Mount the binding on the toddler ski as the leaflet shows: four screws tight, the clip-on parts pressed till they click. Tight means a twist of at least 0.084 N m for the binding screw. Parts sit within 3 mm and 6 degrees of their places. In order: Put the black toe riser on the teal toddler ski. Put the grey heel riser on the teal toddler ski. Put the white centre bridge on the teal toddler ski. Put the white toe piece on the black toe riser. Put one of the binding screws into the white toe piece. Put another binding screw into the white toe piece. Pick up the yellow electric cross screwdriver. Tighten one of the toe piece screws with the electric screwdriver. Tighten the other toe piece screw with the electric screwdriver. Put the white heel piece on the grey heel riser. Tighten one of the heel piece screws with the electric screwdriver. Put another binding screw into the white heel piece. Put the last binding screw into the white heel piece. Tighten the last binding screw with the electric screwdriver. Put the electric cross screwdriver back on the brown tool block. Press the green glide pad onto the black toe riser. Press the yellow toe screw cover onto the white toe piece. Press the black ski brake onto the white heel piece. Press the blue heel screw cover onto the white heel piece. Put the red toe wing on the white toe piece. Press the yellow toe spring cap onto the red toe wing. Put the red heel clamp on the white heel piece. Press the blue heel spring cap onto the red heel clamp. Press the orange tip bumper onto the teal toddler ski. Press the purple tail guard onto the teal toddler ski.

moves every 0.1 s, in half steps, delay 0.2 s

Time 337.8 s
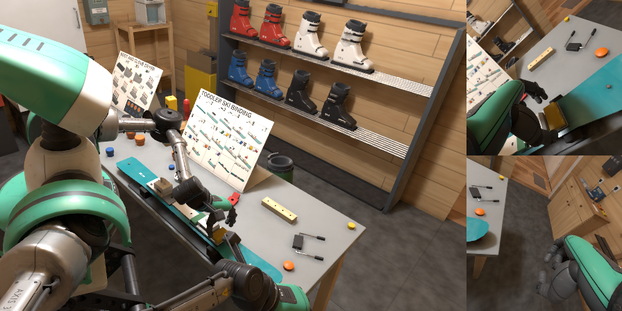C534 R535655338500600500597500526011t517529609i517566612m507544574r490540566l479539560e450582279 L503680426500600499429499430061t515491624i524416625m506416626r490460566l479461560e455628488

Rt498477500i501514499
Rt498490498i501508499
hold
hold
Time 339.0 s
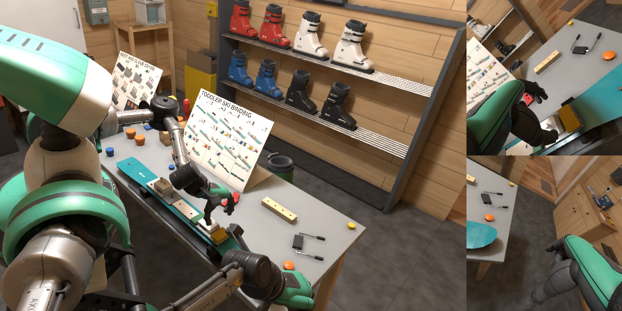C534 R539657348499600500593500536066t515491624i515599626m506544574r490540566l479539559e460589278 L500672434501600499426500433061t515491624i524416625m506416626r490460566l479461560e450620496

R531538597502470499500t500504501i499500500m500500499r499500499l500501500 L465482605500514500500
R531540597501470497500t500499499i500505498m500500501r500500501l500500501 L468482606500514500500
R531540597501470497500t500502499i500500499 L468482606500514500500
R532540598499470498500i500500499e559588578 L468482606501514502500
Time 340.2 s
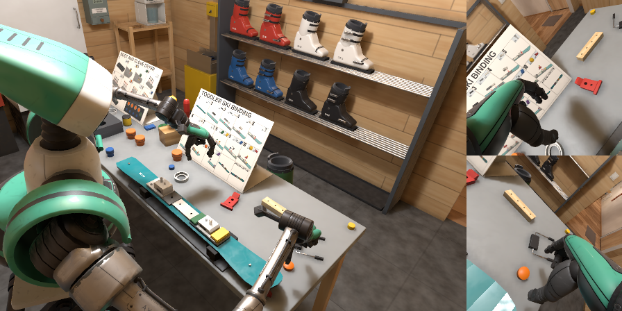C534 R557683410499600499550501586054t515501625i515596627m506544574r490540566l479539560e500644320 L480661498500600500409501458061t515491624i524416625m506416626r490460566l479461560e378610518

R530538581501476497500i500496500
R521534555501484497500t500503500i500497500
R510530527502492496500t500501500i500497500
R506518506t500505500i500493500m500500498r500500498l500500498
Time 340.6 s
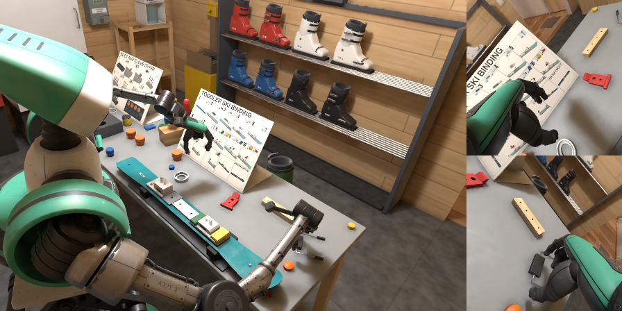C534 R563692429499600499532501595045t515505625i515587625m506544575r490540566l479539560e504645342 L478660504500600500408501461061t515491624i524416625m506416626r490460566l479461560e373610517

R503506498502500499500t500499500i500499500m500499500r499500500l499500500
R502500499t500504500i500497500m500500499r500500499l500500499
Rt500500499i500504500m500500501r500500501l500500501
Ri500503500
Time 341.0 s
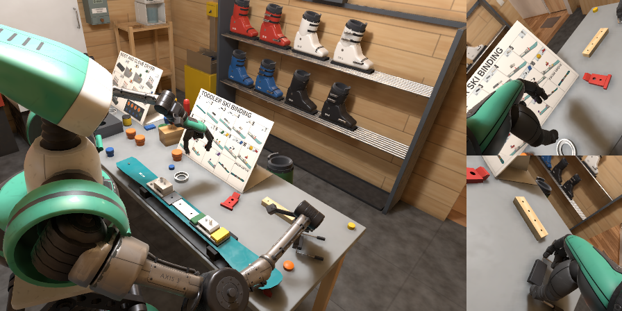C534 R565696433500600500528500596039t515508625i515582625m506544574r490540565l479539559e504646347 L478660504501600500408501461061t515491624i524416625m506416626r490460566l479461560e373610517

Rt500499500
R499502498
R498506501500502500500
R497508502500504500500
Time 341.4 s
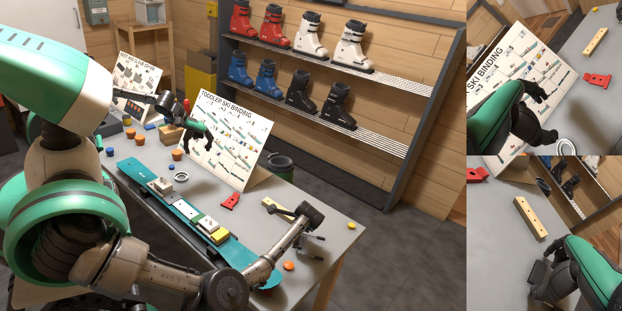C534 R565696433500600500528500596041t515509624i515585625m506544574r490540566l479539560e504646347 L478660504500600500408501461061t515491624i524416625m506416626r490460566l479461560e373610517

R496508505
R497510502
R498512501
R500512500
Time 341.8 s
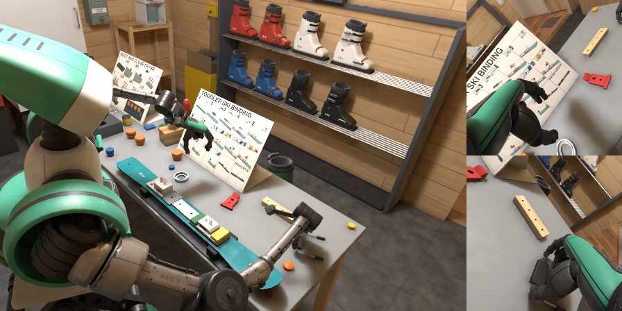C534 R564698434500600500530500595041t515508624i515585625m506544574r490540566l479539560e504646347 L478660504500600500408501461061t515491624i524416625m506416626r490460566l479461560e373610517

R500510500
R500508500
R500506500
R500504500
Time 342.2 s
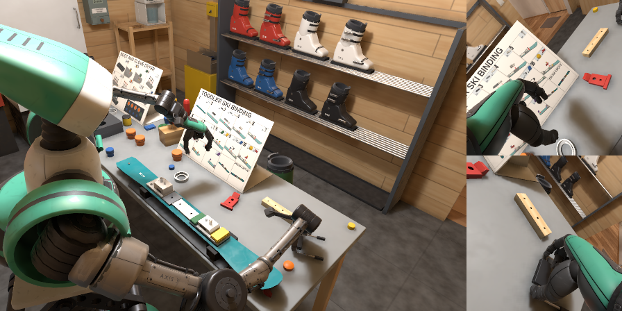C534 R564700434500600500530500595041t515508624i515585625m506544574r490540566l479539560e503647348 L478660504500600500408501461061t515491624i524416625m506416626r490460566l479461560e373610517

R500504500
R499506498
R499508498
R500500500
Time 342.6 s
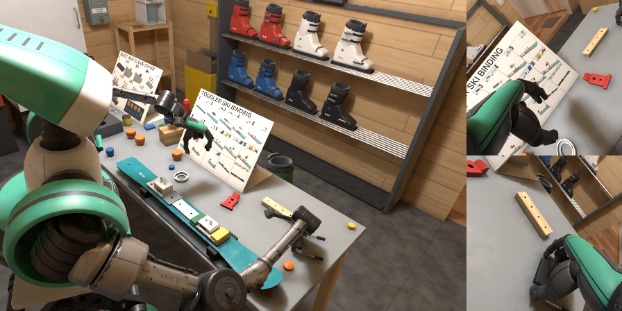C534 R564701434500600500530500596041t515508624i515585625m506544574r490540566l479539560e503647348 L478660504501600500408501461061t515491624i524416625m506416626r490460566l479461560e373610517

hold
R502500499
hold
hold
hold
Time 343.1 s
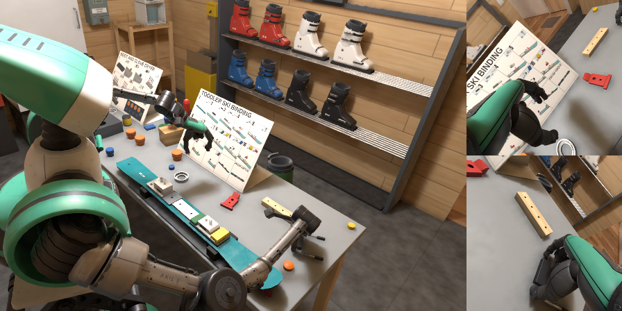C534 R564701434500600500530500596041t515508624i515585625m506544574r490540566l479539560e503647348 L478660504500600500408500461061t515491624i524416625m506416626r490460566l479461560e373610517

R499500498
Rt500503500i500497500
R497498499t500508500i500492500
Rt500512500i500488500
Rt500511500i500488500
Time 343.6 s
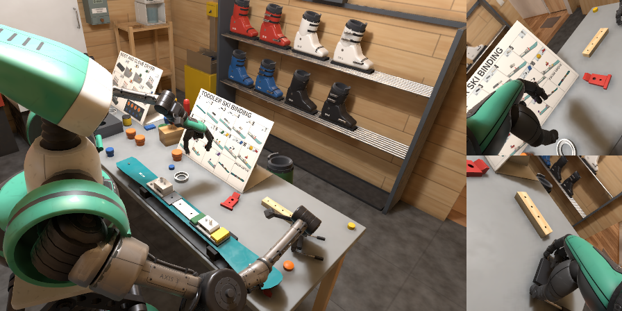C534 R564701434500600500530500595040t515509624i515585625m506544574r490540566l479539560e503647348 L478660504500600500408501461061t515491624i524416625m506416626r490460566l479461560e373610517

R500500500t500502500i500496500
Rt501513498i502486498m500500497r500500498l500501498
Rt502524495i503475494r500500497l501500497
Rt502528493i503472492m500500497l501501497
Rt502530492i503470491m500500497r500500497l501501497
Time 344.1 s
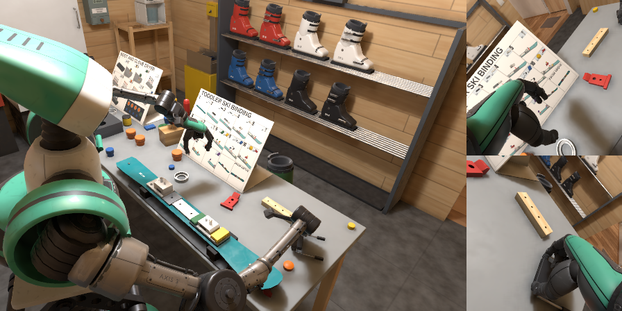C534 R564701434500600500530500595030t515515625i515577626m506544573r490540565l478539558e503648348 L478660504500600500408501461061t515491624i524416625m506416626r490460566l479461560e373610517

Rm500500497r500500497
Rm500500497r500500497l500500498
Rm500500497r500500497l500500498
hold
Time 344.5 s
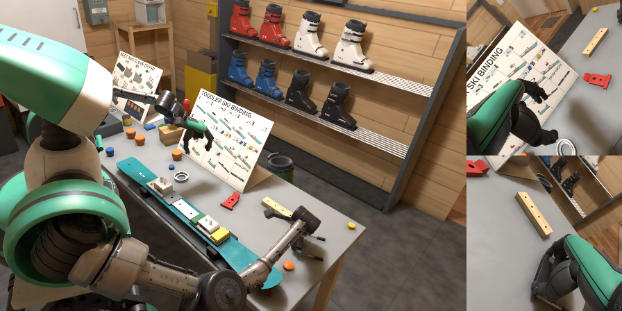C534 R564701434500600500530500595029t515516624i514576625m506544569r490540561l479540555e503648348 L478660504500600500408501461061t515491624i524416625m506416626r490460566l479461560e373610517

R500496500m500500497r500501497l500501498
R500482500
R499466498m500500497l500501498
R497452495500492500500m500501498r499501499
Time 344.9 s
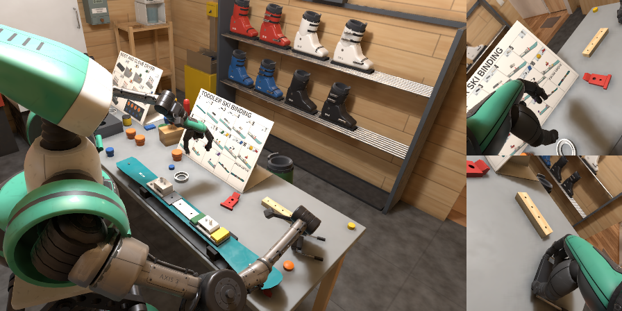C534 R564701434500600500530500596029t515516624i514576625m506544566r490541558l479541553e503648348 L478660504500600500408501461061t515491624i524416625m506416626r490460566l479461560e373610517

R494444490500484500500
R494456483499474498500
R490474480497466499500t501530493r500501499
R489484479498462501500
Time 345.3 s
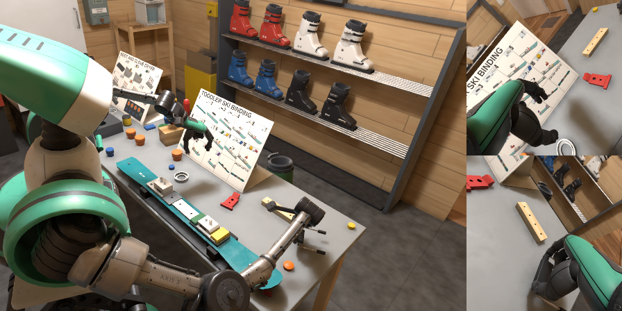C534 R563691432501600500522500597030t515516624i514576625m506545563r490542557l478542551e505645346 L478660504500600500408501461061t515491624i524416625m506416626r490460566l479461560e373610517

R489482479500460500500
R488484477500462500500
R488484477500462500500
R488484477500462500500
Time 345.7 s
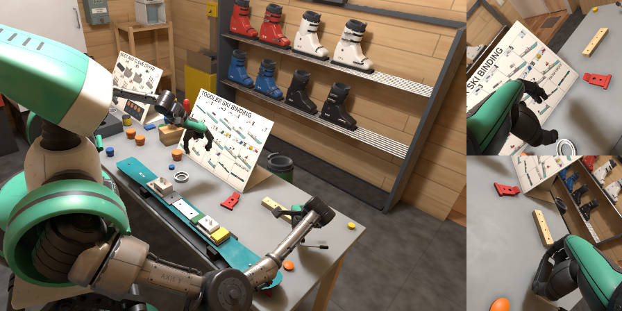C534 R561687428501600500495500600030t515516624i514576625m506545563r490542556l478542551e506643345 L478660504500600500408501461061t515491624i524416625m506416626r490460566l479461560e373610517

R488484477498462501500
R486486478498462501500
R487484480498462501500
R489484479500462500500
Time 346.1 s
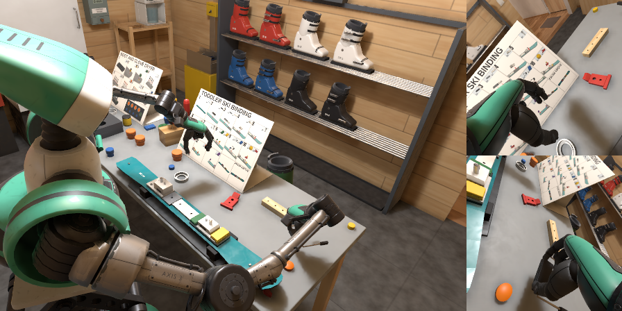C534 R558684423500600500468500595030t515516624i514576625m506545563r490542556l478542551e507640346 L478660504500600500408501461061t515491624i524416625m506416626r490460566l479461560e373610517

R488484477500462500500
R488484477499462498500
R486486478497462499500
R487486480498462501500
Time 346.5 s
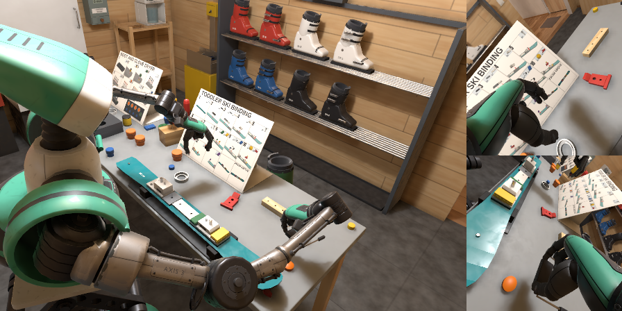C534 R556681418500600501443500582030t515516624i514576625m506545563r490542556l478542551e508637348 L478660504500600500408501461061t515491624i524416625m506416626r490460566l479461560e373610517

R489484479498462501500
R488484477500462500500
R488484477500462500500
R486484478498462501500
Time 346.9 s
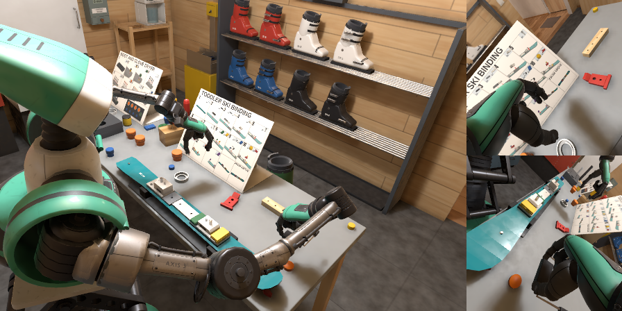C534 R553677414500600500422500563030t515516624i514576625m506545563r490542556l478542551e509634351 L478660504500600500408501461061t515491624i524416625m506416626r490460566l479461560e373610517

R487484480497460499500
R487484480499460498500e507478503
R486484478500462500500e508474495
R487484475498462501500e509470492
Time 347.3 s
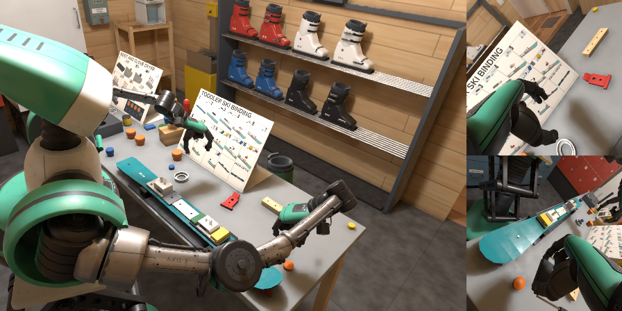C534 R551674409500600500408500538030t515516624i514576625m506545563r490542556l478542551e510631353 L478660504500600500408501461061t515491624i524416625m506416626r490460566l479461560e373610517

R488484477498462501500e506472494
R489484479500464500500e506468491
R488486481500468500500e507464489
R490490485498474501500e505468492
